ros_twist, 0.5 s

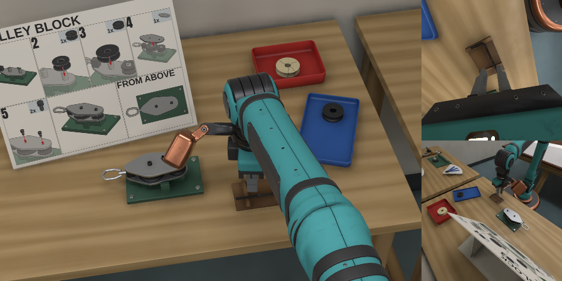R 367 -517 903, 0 -1 -100, -23 97 -1, 22. Base. Camera 154 231 1877, 25 -63 -74, -95 -30 -6

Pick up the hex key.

twist: {linear: {x: -0.002, y: 0.002, z: 0.001}, angular: {x: 0.00, y: 0.00, z: 0.07}}
gripper: {position: 0.022}
cmd_vel: {linear: {x: 0.000, y: 0.000}, angular: {z: 0.000}}
